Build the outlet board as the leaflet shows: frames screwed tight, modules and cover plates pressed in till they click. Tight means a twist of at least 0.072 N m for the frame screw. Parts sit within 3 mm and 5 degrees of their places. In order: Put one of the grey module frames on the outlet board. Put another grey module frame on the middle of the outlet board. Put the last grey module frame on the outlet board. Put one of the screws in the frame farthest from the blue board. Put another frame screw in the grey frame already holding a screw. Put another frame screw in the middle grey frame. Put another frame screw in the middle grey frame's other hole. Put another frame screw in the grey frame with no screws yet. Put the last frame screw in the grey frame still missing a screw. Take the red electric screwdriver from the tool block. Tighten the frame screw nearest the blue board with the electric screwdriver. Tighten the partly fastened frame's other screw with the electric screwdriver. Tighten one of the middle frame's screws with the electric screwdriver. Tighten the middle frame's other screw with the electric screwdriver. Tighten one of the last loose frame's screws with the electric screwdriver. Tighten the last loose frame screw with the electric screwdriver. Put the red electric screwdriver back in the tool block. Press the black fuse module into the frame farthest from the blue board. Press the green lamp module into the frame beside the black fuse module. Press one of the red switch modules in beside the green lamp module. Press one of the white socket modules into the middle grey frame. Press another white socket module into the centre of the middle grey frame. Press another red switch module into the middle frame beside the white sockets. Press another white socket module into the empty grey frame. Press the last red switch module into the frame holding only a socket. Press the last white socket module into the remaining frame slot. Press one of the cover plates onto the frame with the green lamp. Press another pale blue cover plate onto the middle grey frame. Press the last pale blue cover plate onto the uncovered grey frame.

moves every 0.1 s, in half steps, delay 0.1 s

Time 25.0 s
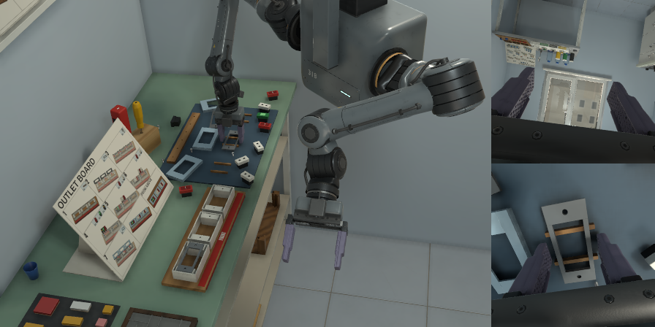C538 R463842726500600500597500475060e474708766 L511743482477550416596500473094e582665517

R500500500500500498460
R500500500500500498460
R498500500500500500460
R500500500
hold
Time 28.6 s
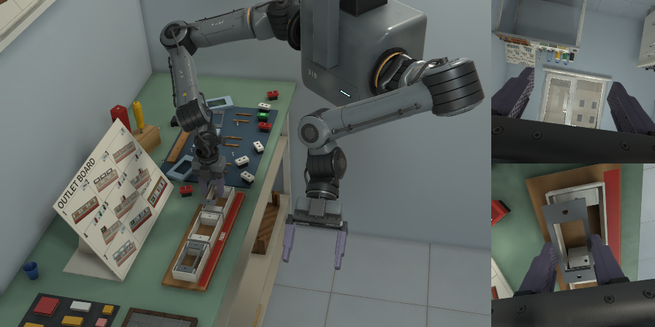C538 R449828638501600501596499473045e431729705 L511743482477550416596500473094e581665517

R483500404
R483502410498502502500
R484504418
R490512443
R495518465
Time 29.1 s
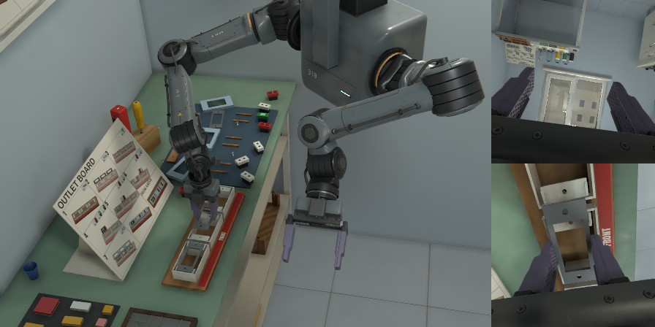C538 R445829614500600500596500472045e431732682 L512743482477550416596500473094e581665517

R497514486
hold
hold
hold
R500504500502500498500
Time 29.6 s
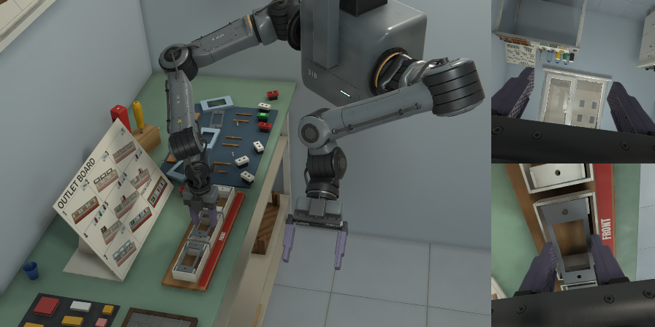C538 R444832611500600500596500472045e432734677 L511743482477550416596500473094e582665517

R500506498504500498500
R500506498
R500508500
R500508500
R500506500e498494496
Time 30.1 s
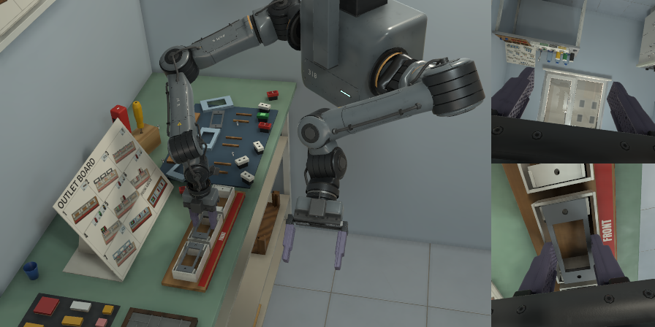C538 R444833610501600501596500472045e433734675 L512743482477550416596500473094e582665517

R500504500e498494496
R500504500
hold
hold
R500502500502500500514
R500502500502500500510
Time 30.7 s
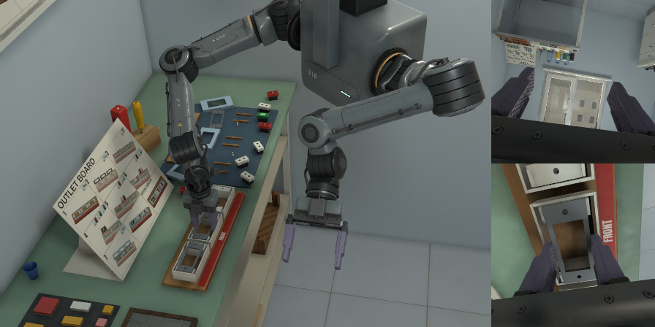C538 R444834610501600501596500472045e433734675 L511743482477550416596500473094e582665517

hold
hold
hold
hold
hold
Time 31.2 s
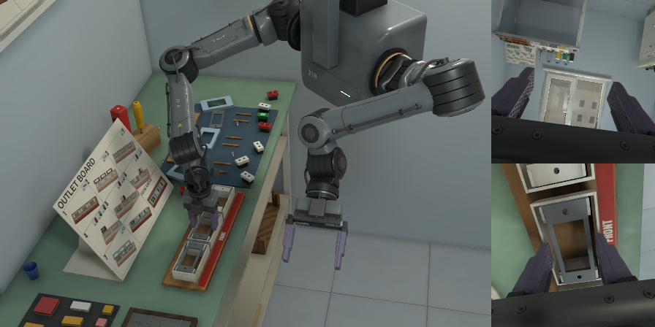C538 R444834610501600502596500472055e433734675 L511743482477550416596500473094e582665517

hold
R501484512500500500505
R501468530
R500476562500498500500
R503492589500496500500
R506500603500496500500
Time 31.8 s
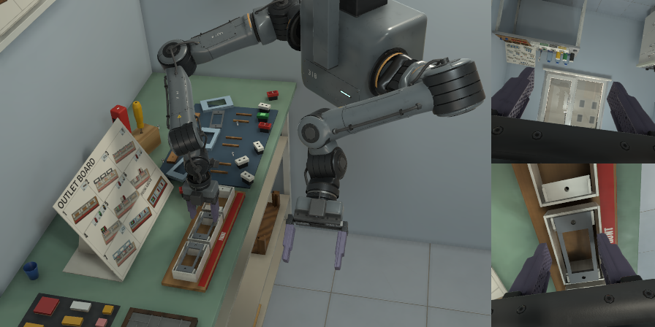C538 R444830617500600501596500473060e431732682 L511743482477550416596500473094e582665517

R504500603
R504498603500496500500
R506498603e514480600
R508500605500496498500e520476598
R508500603500496498500
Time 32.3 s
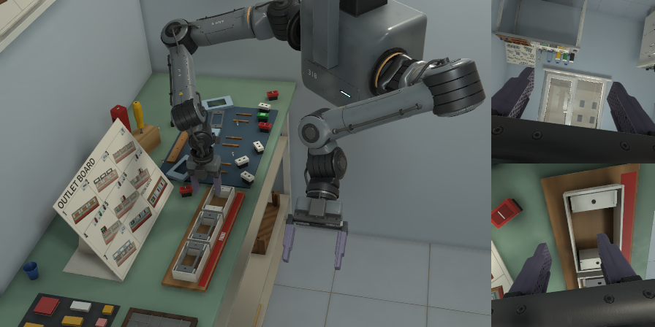C538 R445829646500600501597500476060e432728710 L512743482477550417596500473094e582665517

R506500605500496500500
R504500603500496500500
R502502603500496500500
R500502602500496500500
R500502604500496500500
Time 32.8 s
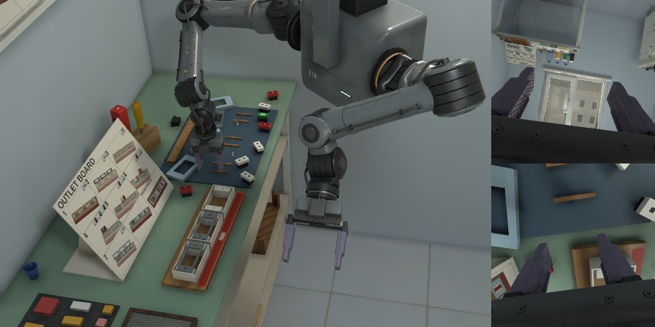C538 R447829673501600501598500480060e444722738 L512743482477550417596500473094e582665517

R500502606500496500500
R502500605500496500500
R504500605500496500500
R504500601500496500500
R504500601500496500500
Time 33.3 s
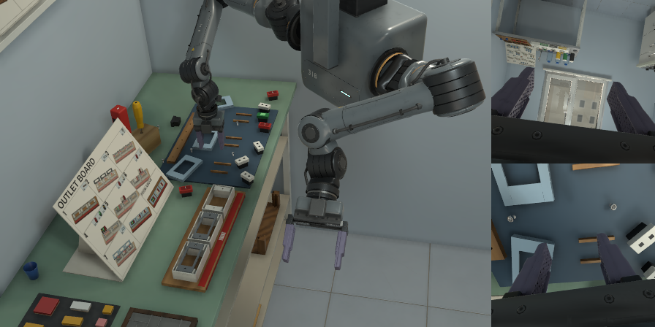C538 R447830702500600501599500483060e463713760 L512743482477550417596500473094e582665517

R506500603e572472541
R506500603500496500500e569472533
R504500603e558472524
R502500605500496500500e549474517
R502500605e547478515
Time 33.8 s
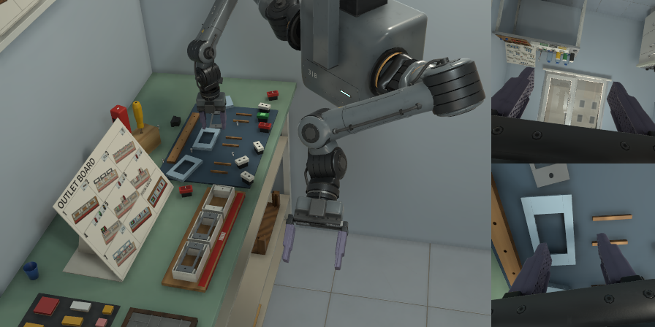C538 R448830734501600501599499487060e482704769 L512743482477550417596500473094e582665517

R502502603500496502500e535480509
R502506599500496502500e522482504
R503510589500496500500e514494503
R502518562e498504500
R501524532e486506497
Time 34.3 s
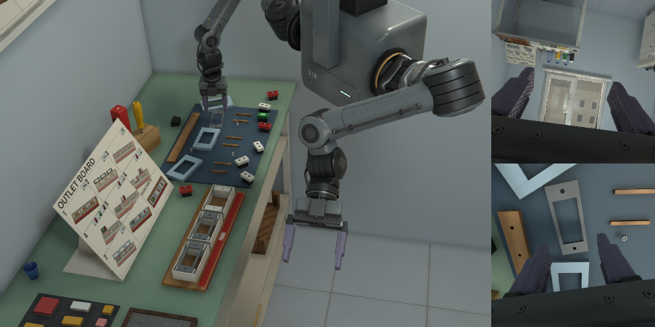C538 R448831759500600500600500491060e490700772 L512743482477550417596500473094e582665517

R501516510e494510499
R500504502e498504500
hold
hold
hold
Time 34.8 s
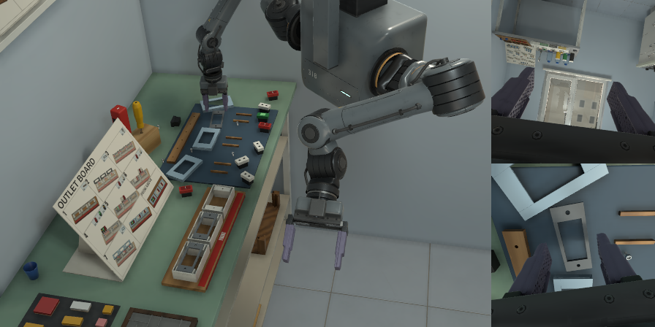C538 R448834766500600500600500492060e488701771 L512743482477550416596500473094e582665517

hold
R500520498
R498538498
R498538496
R498530498
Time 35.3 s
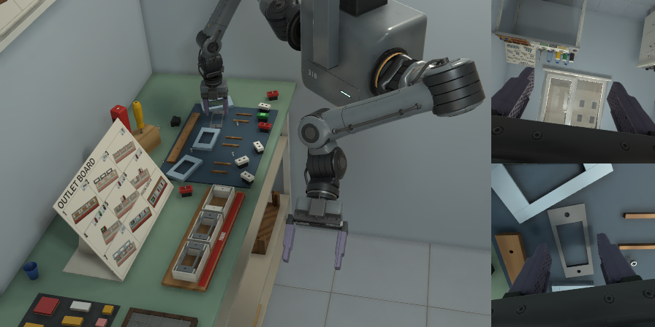C538 R448840765500600500600500492060e485703771 L512743482477550416596500473094e582665517

R500520500
R500510500498500500500
R500506500
hold
R500502498
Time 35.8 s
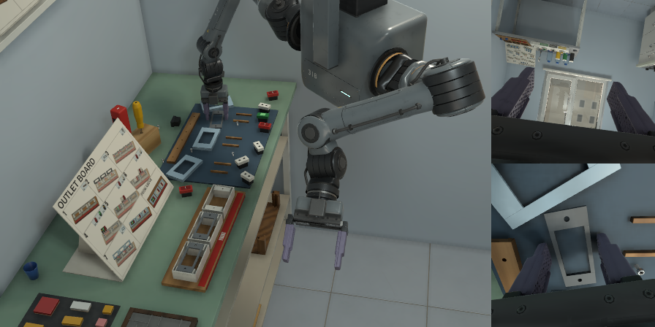C538 R448844765500600499600500492060e481706769 L512743482477550416596500473094e582665517

R500502500500500500460
R500502500500500500460
R500500500500500500460
hold
R500500500500500500460
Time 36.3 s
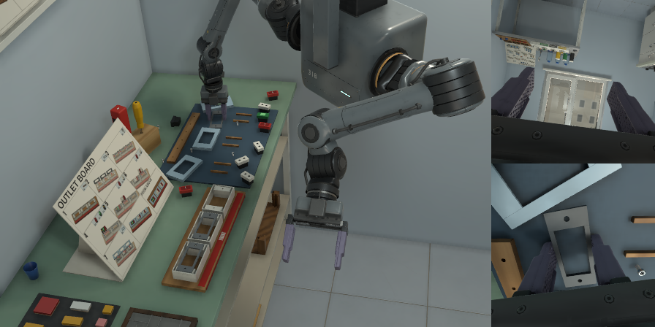C538 R448844765500600499600500492046e480706769 L512743482477550416596500473094e582665517

R500500500500500500490
R500498500500500500490
R500492500500500500490
R500484500
R502472500
R502462500
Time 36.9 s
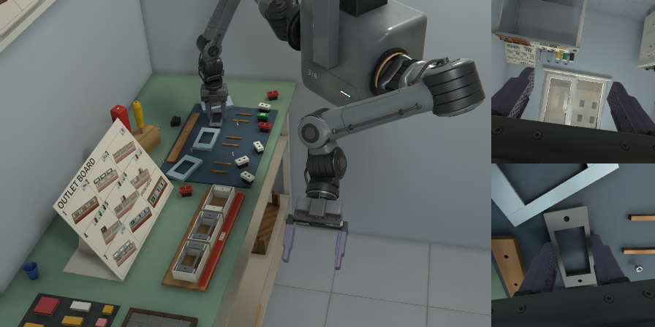C538 R448842765500600499600500491045e482705770 L512743482477550416596500473094e582665517

R500466502
R498476500
R498486500
hold
R500500500
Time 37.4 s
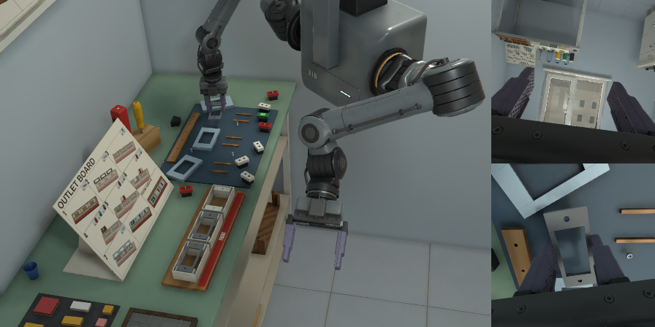C538 R448835765500600499600500492045e487700771 L512743482477550416596500473094e582665517

hold
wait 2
R499480488
R501464470500502500500
R504472442502504498500
R505486412500504498500
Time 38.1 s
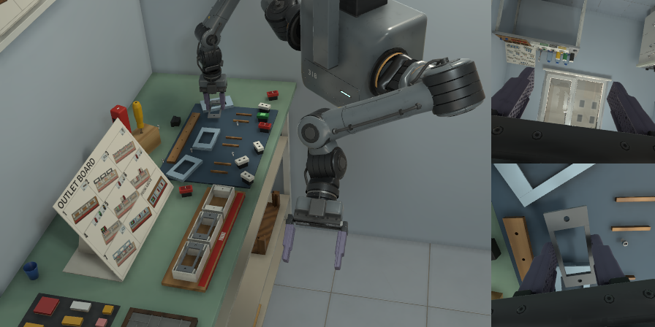C538 R448830761500600500600500490045e490698772 L512743482477550416596500473094e582665517

R504494398500504500500
R504498398500506500500
R502500396e463524490
R502500394500504500500e459532488
R504500396500506500500
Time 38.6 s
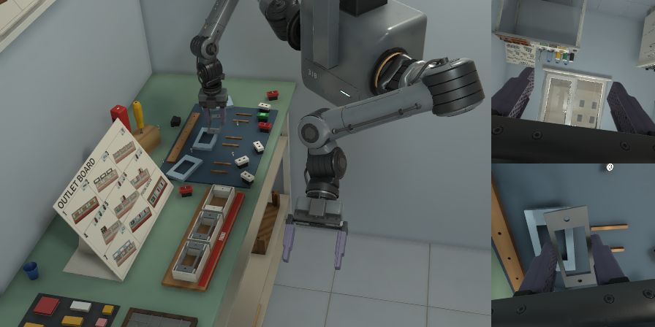C538 R449828732500600500599500486045e483702770 L511743482477550416596500473094e582665517

R504502398
R504502396500504500500
R506502394500506500500
R506502396
R504500398500504500500
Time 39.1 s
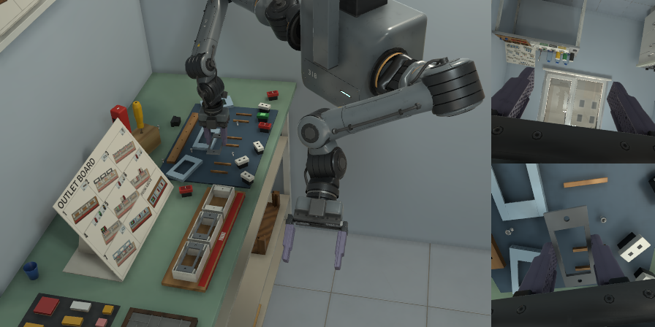C538 R451829703500600500598500481045e466711761 L512743482477550416596500473094e582665517

R502500398500506500500
R502498394500506500500
R502500394500504498500e428536413
R500500396500504500500e433528405
R502500396500506500500e442528396
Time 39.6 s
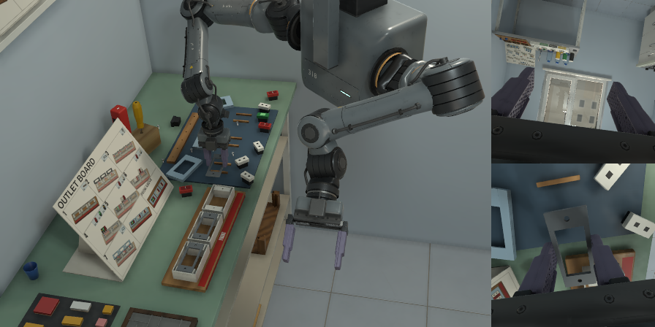C538 R452829674500600500597500477045e446723741 L512743482477550416596500473094e581665517

R506502396e452530393
R506500400500504500500e462524398
R503500408500504500500e471518407
R502510434500504500500
R502520462
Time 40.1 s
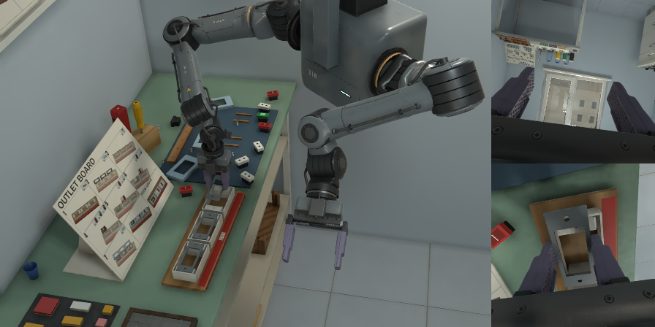C538 R453829647500600500596500473045e433729712 L511743482477550416596500474094e581665517

R501514486
hold
hold
R500506500498500502500
R500510498
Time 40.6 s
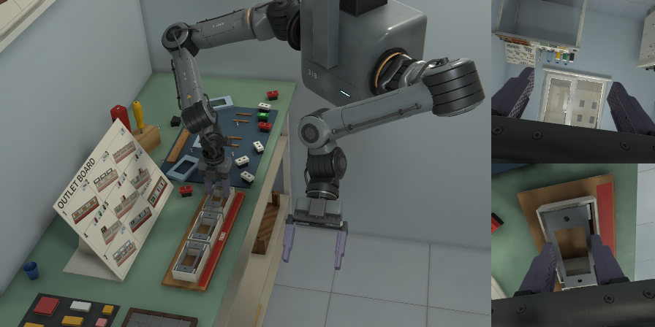C538 R453831644500600500596500472045e432732707 L511743482477550416596500473094e582665517

R500510498
R500506498
R500506500
R500506500
R500504500
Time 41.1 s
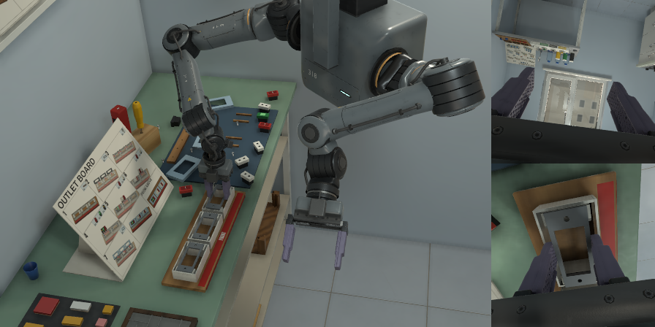C538 R453834643500600499596500472045e433733707 L512743482477550416596500473094e582665517

R500502500
hold
hold
R500502500500500500514
R500500500500500500510
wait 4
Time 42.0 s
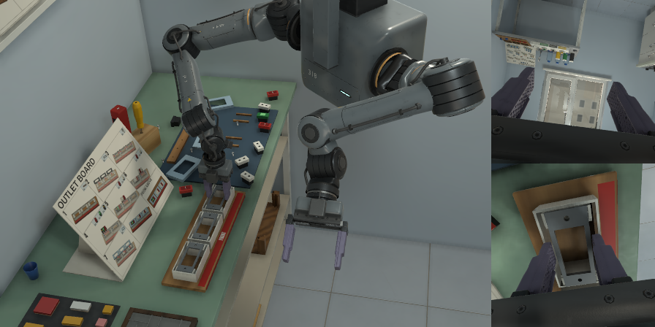C538 R453834643500600499596500472049e433733707 L512743482477550416596500473094e582665517

hold
hold
hold
R503484512500500500465
R505468531
R512474561500498500500
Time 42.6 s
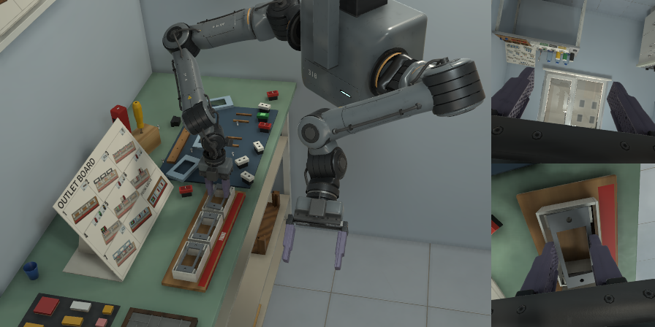C538 R453833644500600499596500472042e433732708 L512743482477550416596500473094e582665517

R521492591
R522502605500498498500
R514500606
R516500604
R520500604
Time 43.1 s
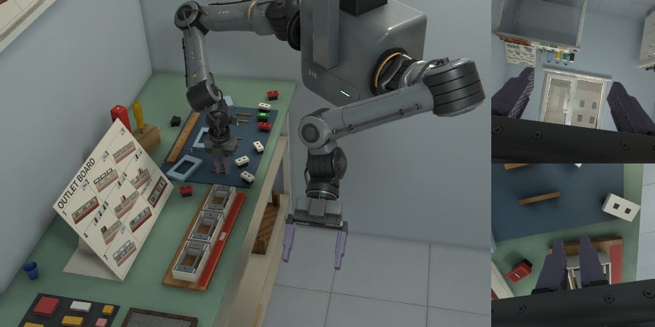C538 R457829671500600499596500473020e441726732 L511743482477550417596500473094e582665517

R520502604502498500500
R518504602
R519506596500498500500
R517510592
R512518563
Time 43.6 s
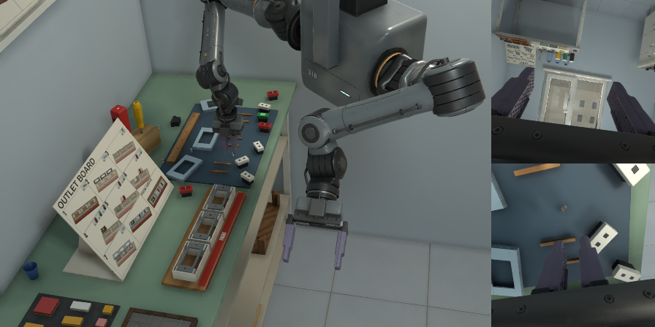C538 R462830696500600500597500475020e460715757 L512743482477550417596500473094e582665517

R505524531
R501518510
hold
hold
hold
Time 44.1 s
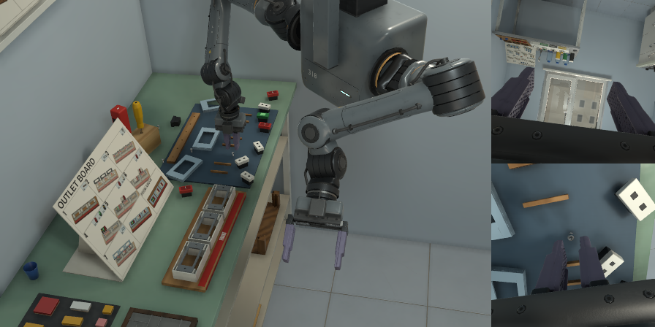C538 R464835706500600500597500475020e465712761 L512743482477550416596500473094e582665517

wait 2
R496512500500500498500
R494524499
R496528500
R498524500
R498514500
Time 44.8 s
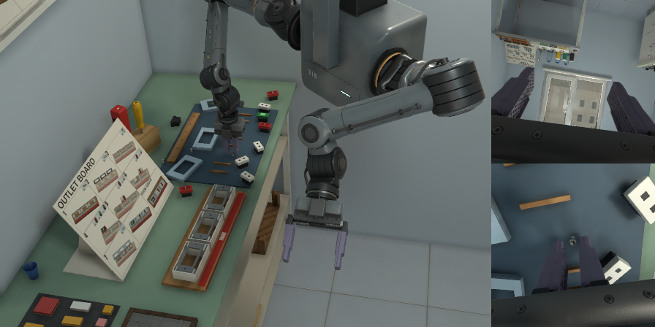C538 R463839706501600500597499475020e463714759 L512743482477550416596500473094e582665517

R498508500
R500506500
R502504500
hold
R500502500
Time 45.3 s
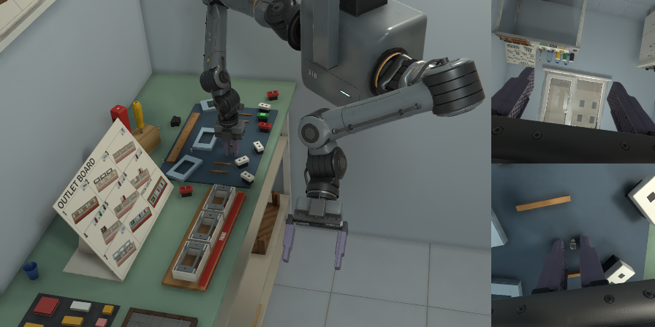C538 R463841706501600500597499475020e461716758 L512743482477550416596500473094e582665517

R500502500500500500480
hold
R500500500
hold
hold
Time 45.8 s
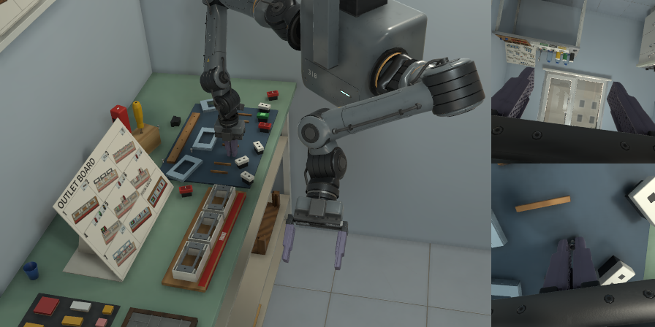C538 R463842706501600500597499475008e461716758 L512743482477550416596500473094e582665517

hold
hold
R500492500
R500482500
R500470500
R500464498
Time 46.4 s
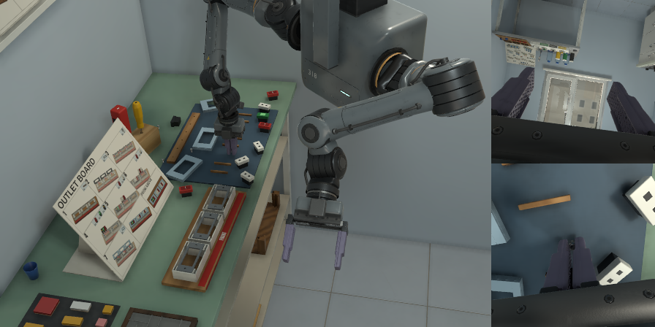C538 R463839706501600500597499475008e462715758 L512743482477550416596500473094e582665517

R500466500
R500474500
R502486500
hold
hold
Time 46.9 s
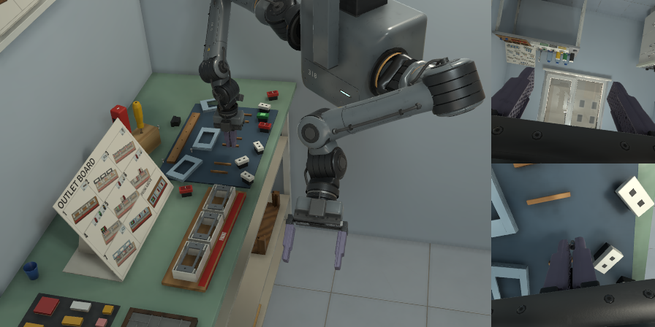C538 R463832706501600500597499475008e466711761 L512743482477550416596500473094e582665517

R497482490
R492466475
R487472444
R484486418
R477496403
